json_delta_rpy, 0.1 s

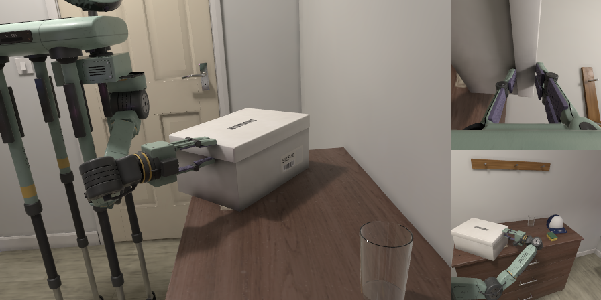R 527 -470 985, 77 64 -6, 5 4 100, 35. Camera 618 -1272 1255, -5 95 -32, 100 3 -9

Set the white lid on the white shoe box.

{"arm": {"grip": 0.00}}
